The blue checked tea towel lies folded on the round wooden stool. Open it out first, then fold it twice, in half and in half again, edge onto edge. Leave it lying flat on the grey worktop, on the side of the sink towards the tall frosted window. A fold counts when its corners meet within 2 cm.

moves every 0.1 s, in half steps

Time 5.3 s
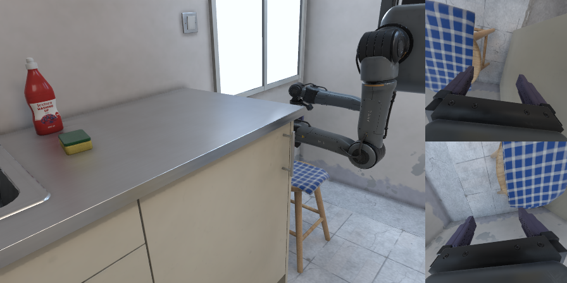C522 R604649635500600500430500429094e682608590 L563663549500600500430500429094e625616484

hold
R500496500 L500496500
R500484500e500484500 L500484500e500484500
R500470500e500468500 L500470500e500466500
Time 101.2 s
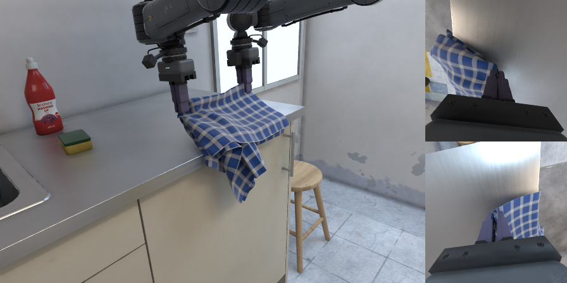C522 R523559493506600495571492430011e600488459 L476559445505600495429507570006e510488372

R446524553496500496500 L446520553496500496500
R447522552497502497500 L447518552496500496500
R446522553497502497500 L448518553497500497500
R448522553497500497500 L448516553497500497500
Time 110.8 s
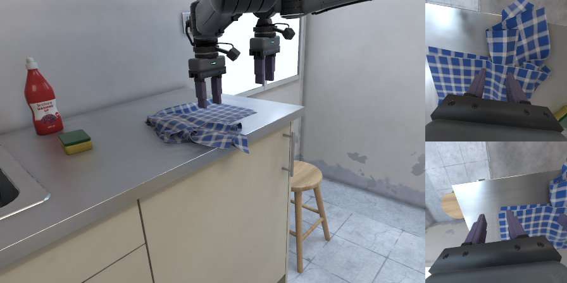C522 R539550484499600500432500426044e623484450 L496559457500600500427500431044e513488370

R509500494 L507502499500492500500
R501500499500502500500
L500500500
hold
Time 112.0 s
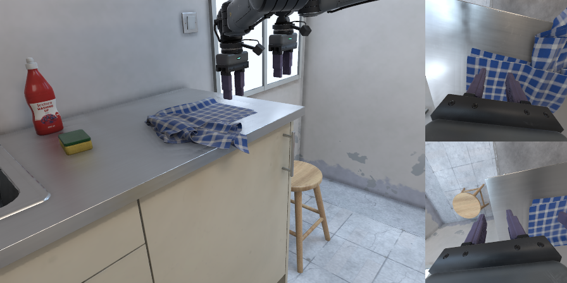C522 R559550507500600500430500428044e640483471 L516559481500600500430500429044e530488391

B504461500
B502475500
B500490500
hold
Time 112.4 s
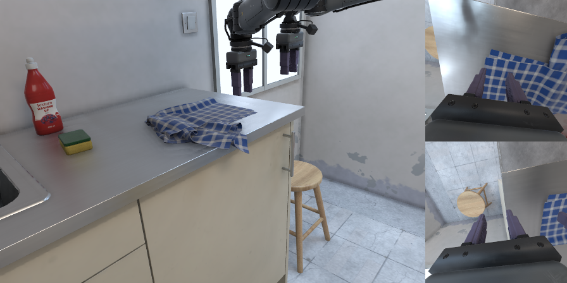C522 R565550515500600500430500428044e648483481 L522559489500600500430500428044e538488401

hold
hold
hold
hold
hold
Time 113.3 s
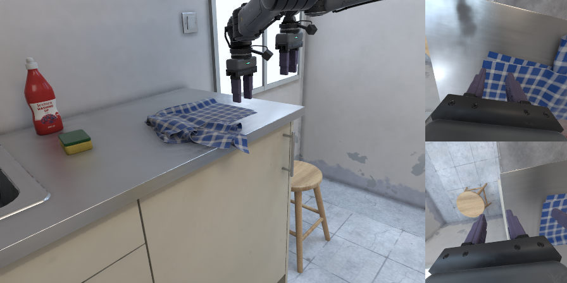C522 R564550514500600500430500428044e648483481 L522566488500600500430500429044e537488401

L501544501
L501532501
L500516500
hold
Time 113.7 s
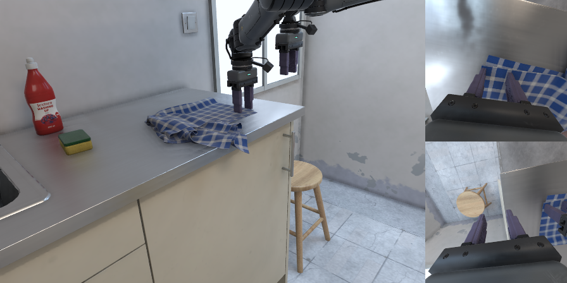C522 R564550514500600500430500428044e648483481 L522573488500600500430500428044e536488404

hold
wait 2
L501500499
L500500497
hold
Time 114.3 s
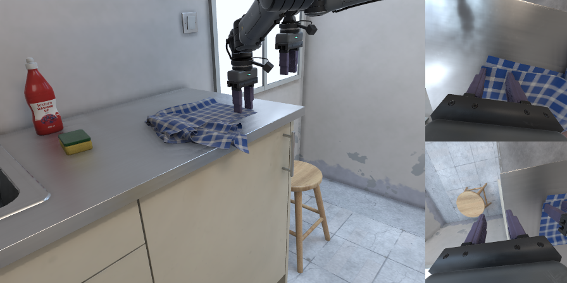C522 R564550514500600500430500428044e648483481 L522573488500600500430500428044e536488403

hold
hold
L500502500
L500504500
L500504500
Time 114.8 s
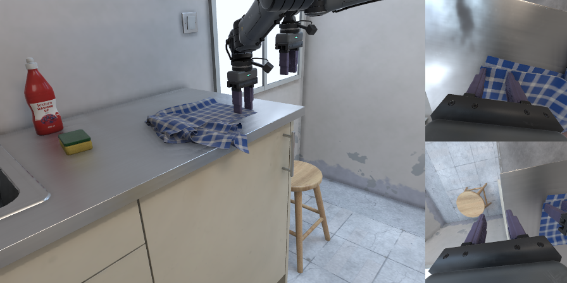C522 R564550514500600500430500428044e648483481 L522574488500600500430500428044e536488403

L500504500
L500504500
L500504500
L500504500
L500506500
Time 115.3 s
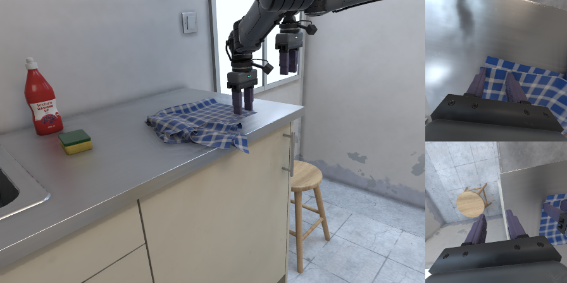C522 R564550514500600500430500428044e648483481 L522574488500600500430500429044e536488404

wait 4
L501506499500500500490
L501506499500500500490
L501506499500500500490
hold
hold
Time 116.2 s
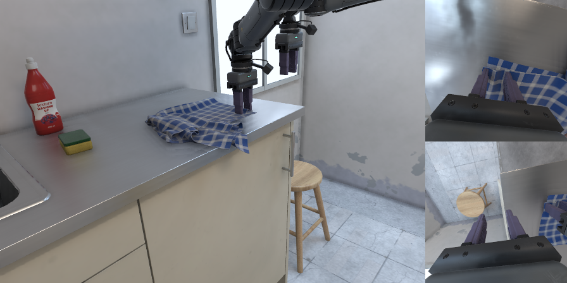C522 R564550514500600500430500428044e648483481 L522574488500600500430500429034e536488404

L500506497500500500490
L500506497500500500490
L500506497500500500490
L500506497499500499490
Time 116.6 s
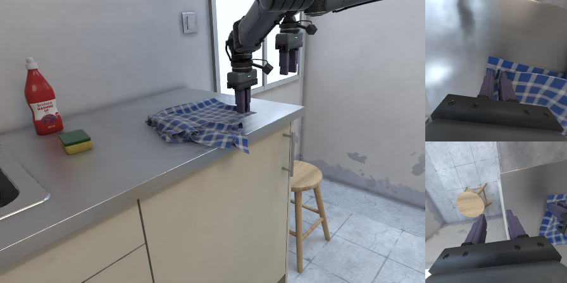C522 R564550514500600500430500428044e648483481 L522574488500600501430501429015e536488404

L500506497497500500492
L500506497499500501492
L500506494500500500495
hold
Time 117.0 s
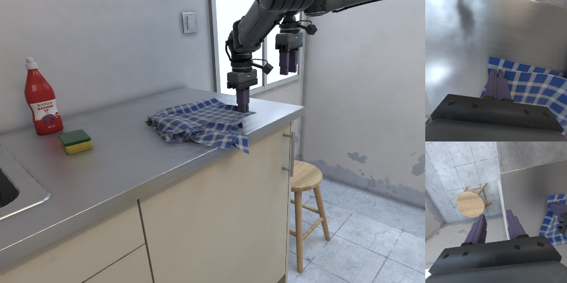C522 R564550514500600500430500428044e648483481 L522574488500600501430501429002e536488404

hold
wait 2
R489504489 L496486496499498501500
R473508476 L489464497
R457510464 L475446500
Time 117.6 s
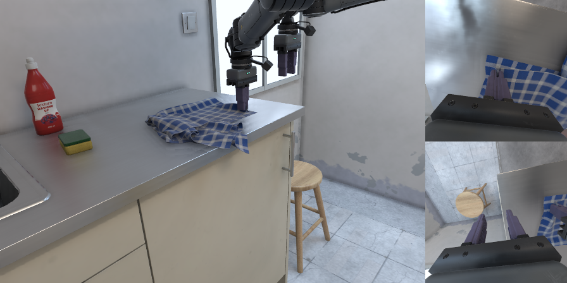C522 R562551512500600500430500428044e646484483 L521572488500600500430500429002e536488402

R447514460500502500500 L463442500497504500500
R451514461 L462456498497516500500
R458510466500502500500 L466472497500526500500
R458510466500504500500 L465480495500532500500
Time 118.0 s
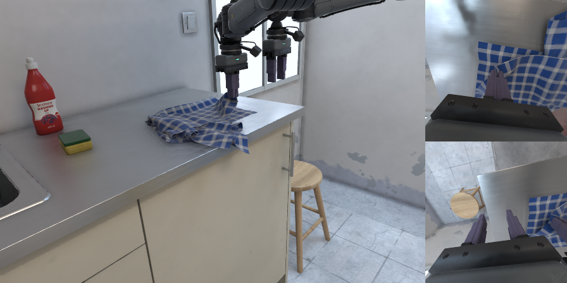C522 R551554503500600500429500429044e639486489 L513560487500600500423499437002e536488402

R454512461 L459482495500534500500
R451514461500504500500 L455482497500532500500
R450514460 L453482495499532499500
R450512460499502501500 L451482495500534500500
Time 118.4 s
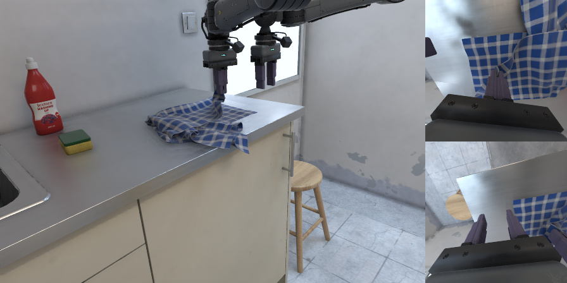C522 R540557495500600501427501431044e629488491 L503556486500600499409500458002e535488403

R448512458499504501500 L451482495500534500500
R451514458 L452482494500532500500
R455512463500502500500 L453482495500530500500
R465508470500502500500 L463486497500524500500
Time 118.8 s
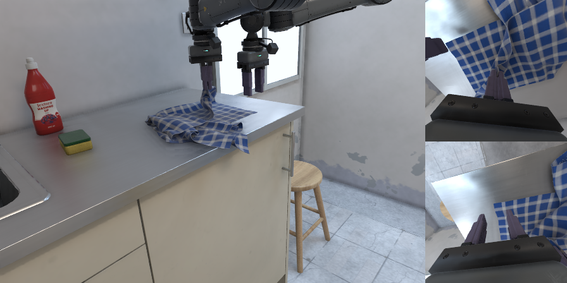C522 R529560486500600500426500433044e618488489 L492552485500600500402500482002e533488406

R475506480 L477492497500516500500
R487504490 L490496498500508500500
hold
hold
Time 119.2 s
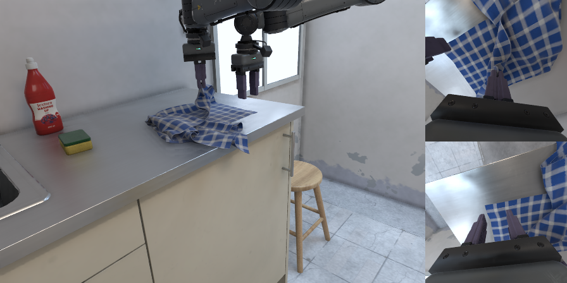C522 R526560483500600500425500433044e614488489 L489551485500600500401500490002e532488408

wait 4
R501500499
hold
hold
hold
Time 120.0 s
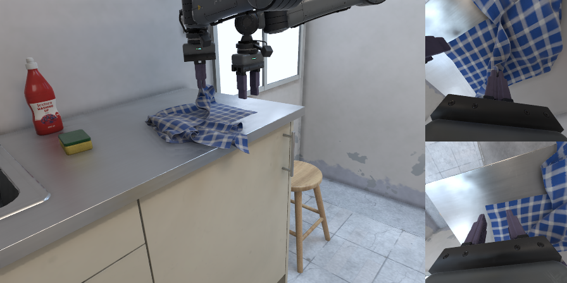C522 R526561483500600500425500433044e614488489 L489551485500600500401500489002e532488408

R497518500
R494534500
R493542498
R493544498499498501500
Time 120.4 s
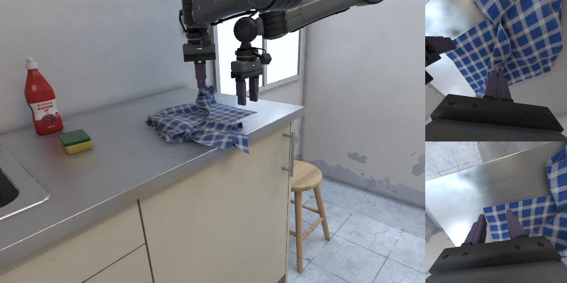C522 R525567482500600500425500433044e612488487 L489551485500600500401500489002e532488408

R496540499
R497530500
R499516501
hold
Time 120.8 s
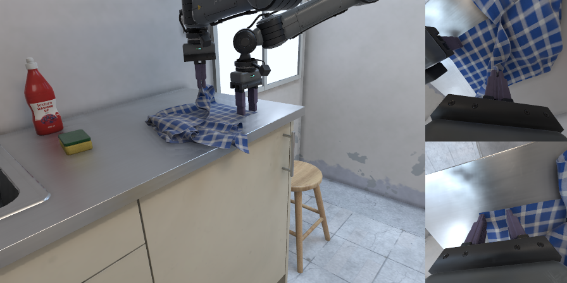C522 R524574482500600499426500433044e609487486 L489551485500600500401500489002e532488408

L500500500
hold
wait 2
R500504500
R500508500
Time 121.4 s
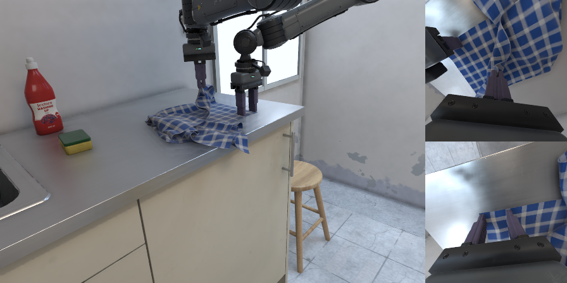C522 R524574482500600499426500433044e609487486 L489551485500600500401500489002e532488408

R500510500
R500510500
hold
R501510499
hold
R503508500500500500500
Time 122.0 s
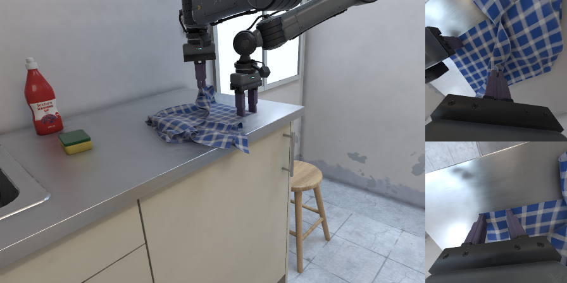C522 R524575482500600500426500433044e608487486 L489551485500600500401500489002e532488408

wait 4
R501508499500500500490
R501508499500500500490
R503508500500500500490
hold
hold
hold
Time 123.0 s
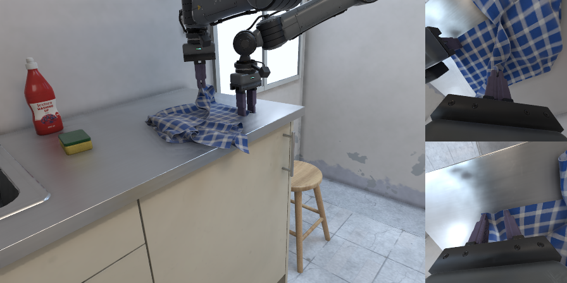C522 R524575482500600500426500433035e609487486 L489551485500600500401500489002e532488408

R503508500500500500490
R503508500500500500490
R504508499499500499490
R504508499499500499490
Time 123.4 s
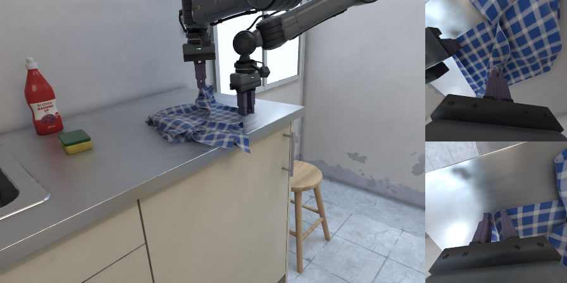C522 R524575482500600500426499433025e608487486 L489551485500600500401500489002e532488408

R504508499500500500490
R504508499500500500490
R504508499501500499490
R506508500501500499492
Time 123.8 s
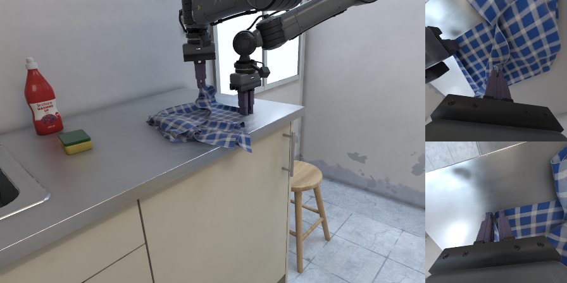C522 R524575482500600500426500433015e608487486 L489551485500600500401500489002e532488408

R506508500499500499492
R506508500499500499492
hold
hold
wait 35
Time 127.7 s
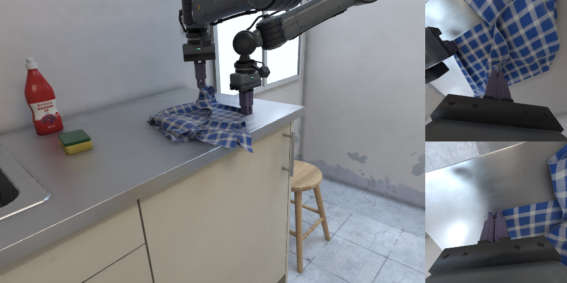C522 R524575482500600500426500433006e608487486 L489551485500600500401500489002e532488408

R504486499500488500500 L502496490
R504462499500476500500 L506490480
R500444503500468500495 L510488473
R498440507500464500500 L510488470
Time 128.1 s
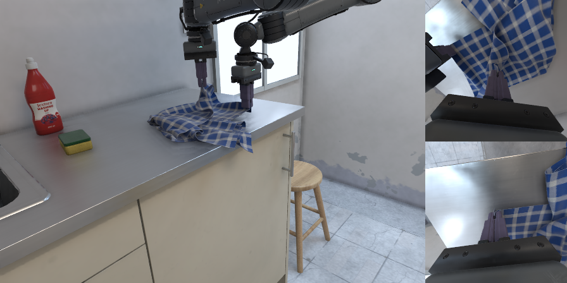C522 R524567483500600500437500422004e612488488 L490549481500600500401500489002e535488405

R498452513501464499500 L510492468
R498468518500464497500 L513496468
R497480520499464499500 L516498468500502500500
R497488517500464500500 L517500469
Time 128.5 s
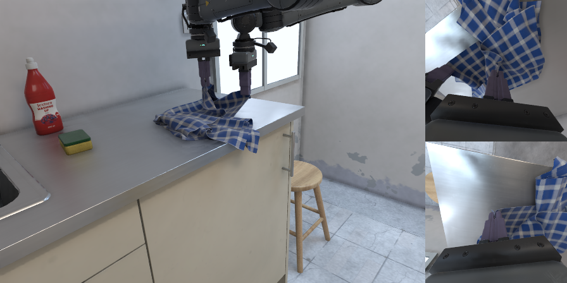C522 R524559486500600500461500408003e613488491 L493548474500600500401500490002e541488400

R498494516500464500500 L517504469
R498494518500464500500 L516504468
R497494520500462500500 L519504465499502499500
R498496521500462500500 L520504463
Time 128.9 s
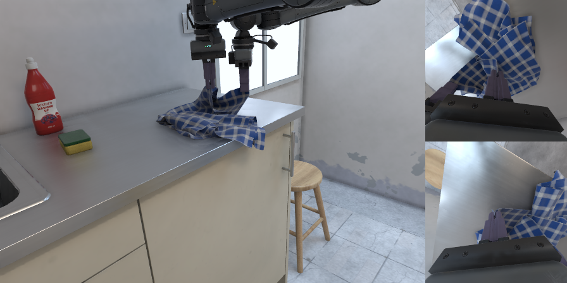C522 R523557490500600500489500401003e613488493 L497549466500600500400500491002e546488393

R498498524500464500500 L520504466
R497498525500464500500 L519504465
R495498524500462500500 L520504463500502500500
R495498524500462500500 L520504463
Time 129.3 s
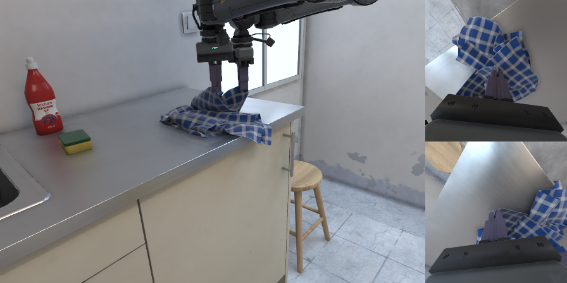C522 R523557495500600500514500401003e611488494 L501549460500600499400500491002e550486386

R498498524500464500500 L520504463500502500500
R498498524500464500500 L519504465
R498498524500464500500 L519504465
R497498525500464500500 L520504466
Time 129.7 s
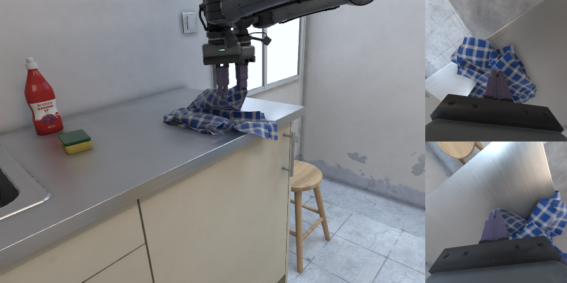C522 R522557501500600500544500410003e610487496 L506550451500600500400500492002e554484378

R495498524500462500500 L522504465500502500500
R495498524500462500500 L520504463
R495498524500464500500 L519504465
R497498525501464499500 L520504466
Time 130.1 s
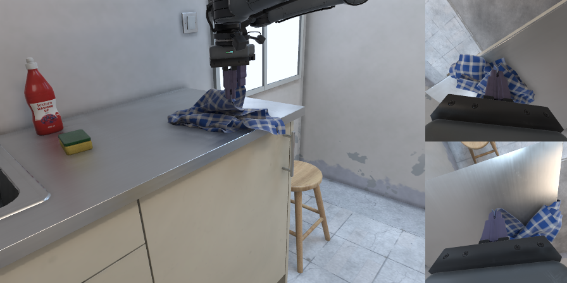C522 R521556506500600500568500427003e607487499 L510551443500600500400500493002e557480370

R498496524501462499500 L520504466500502500500
R498498524500462500500 L520504463
R497498525500464500500 L520504463
R497498525500464500500 L519504465
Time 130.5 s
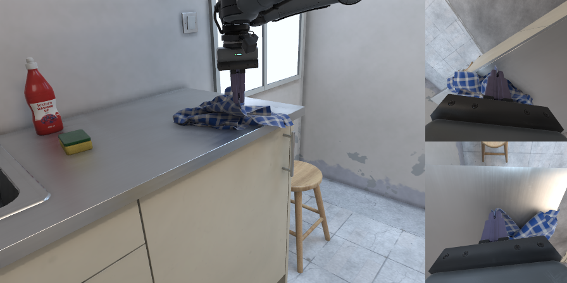C522 R521556512500600500586500449003e605486502 L515552435500600500400500494002e558476361

R495498524500464500500 L519504465500502500500
R498498524499464499500 L520504463
R498498524499462499500 L520504463
R497498525500462500500 L520504466
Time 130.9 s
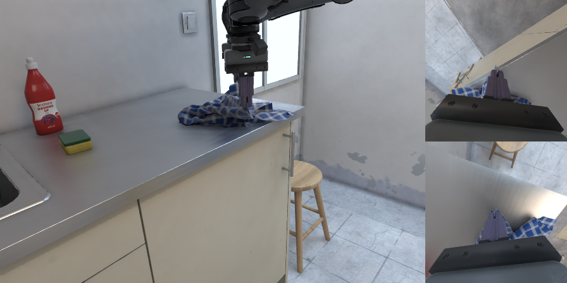C522 R520555517500600500597500476003e602485506 L519553427500600500400500495002e556470352

R497498525500464500500 L520504466e484474460
R498498521500466500500 L519504468500502500500e481474463
R497498517500474500500 L514502475e485478473
R498498513500482500500 L510502482e490484481
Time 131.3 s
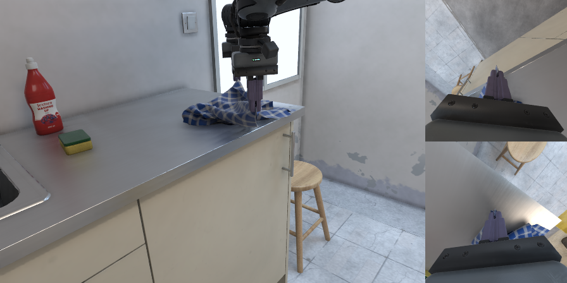C522 R520555522500600500600500500003e599483511 L523553420500600499400500495002e553465343

Le494492491
R500500500500498500500
R500500500
hold
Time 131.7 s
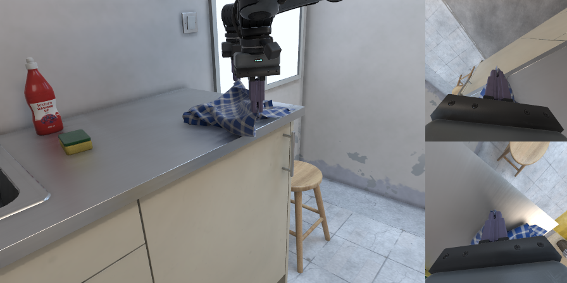C522 R519555522500600500600500504003e599483512 L524553419500600500400500495002e552464342

hold
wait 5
B500497502
B500492504
B499486507
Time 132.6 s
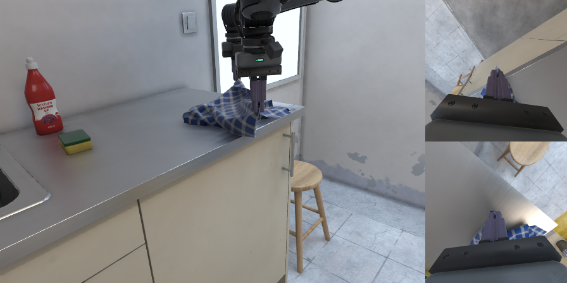C522 R520555523500600500600500505003e599483513 L525553420500600500400500494002e553464343

B499481510
B499475512
B499470515
B499465518
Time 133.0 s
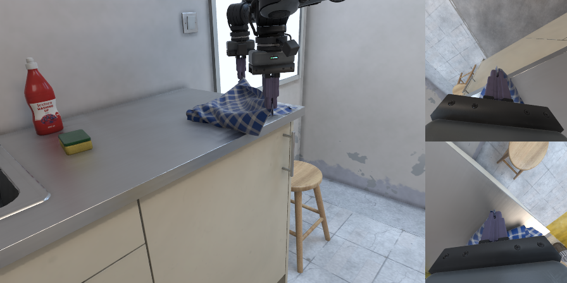C522 R525555529500600500600500509003e604483521 L535553426500600500400500490002e564464350

B500460520
B500456522
B499452524
B499447526
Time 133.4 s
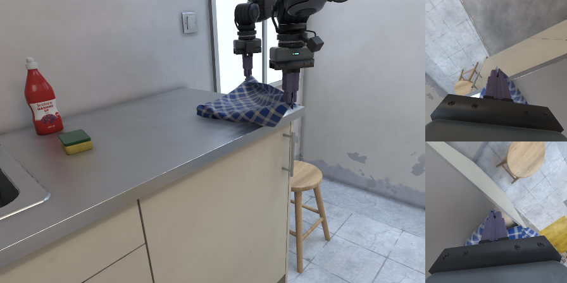C522 R532555539500600500599500516003e611483536 L549553437500600500401500483002e584464362

B499443528
B499441530
B499438531
B500435533
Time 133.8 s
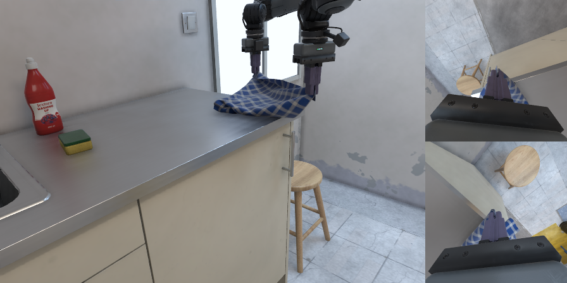C522 R541555554500600500597500525003e620483557 L568553454500600499403500474002e608464382

L501500501 B500433534
B499431535
B499429535
B500428536
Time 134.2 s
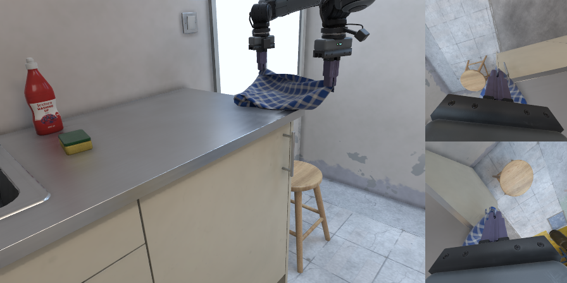C522 R549555569500600500594500534003e627483583 L585553472500600499406500465002e635464408

B500428536
B499428536
B499428536
B500428536
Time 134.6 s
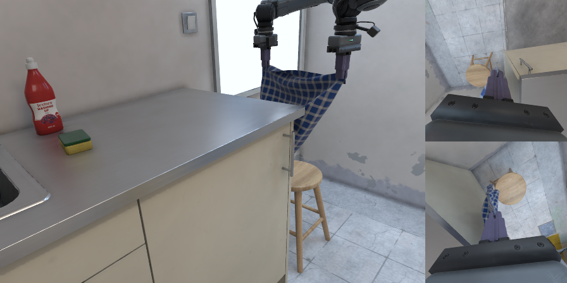C522 R557555591500600500589500546003e632483611 L605553499500600500411500454002e659464437

B500429535
B500431535
B499433534
B499436532
